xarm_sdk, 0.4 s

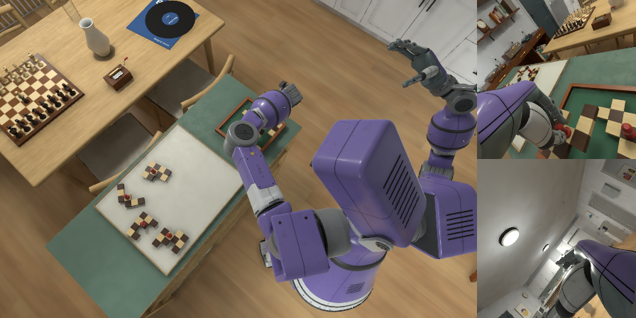R 414 -200 546, 0 99 16, 97 -4 24, 96, tips 15 -12 123, 21 106 124, 4 106 125, -13 107 122. L 512 147 117, -4 1 -100, 1 -100 -1, 8, tips 15 -34 125, 25 -57 126, 6 -57 126, -10 -38 60. Base. Camera 5 338 1134, 34 -8 -94, -18 -98 2
right.set_servo_cartesian([413.9, -200.0, 545.8, 55.7, -73.1, -147.1])
right.set_gripper_position(850)
right.move_thumb(15.0, -12.0, 123.1)
right.move_index(21.1, 105.6, 124.2)
right.move_middle(4.0, 106.2, 125.3)
right.move_ring(-12.5, 106.7, 121.6)
left.set_servo_cartesian([512.1, 146.8, 117.0, -179.7, 2.3, 0.3])
left.set_gripper_position(70)
left.move_thumb(14.7, -33.8, 124.8)
left.move_index(24.9, -56.6, 126.2)
left.move_middle(6.4, -56.8, 125.5)
left.move_ring(-9.9, -38.4, 60.3)
base.move(0.0, 0.0, 0.0)

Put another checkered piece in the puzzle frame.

right.set_servo_cartesian([413.9, -199.6, 545.7, 55.6, -73.2, -147.0])
left.set_servo_cartesian([513.7, 143.7, 80.6, -179.7, 2.1, 1.3])
left.set_gripper_position(0)
left.move_thumb(15.9, -42.0, 122.7)
left.move_index(23.5, -51.4, 124.9)
left.move_middle(6.3, -53.7, 124.2)
left.move_ring(-10.0, -38.4, 60.2)
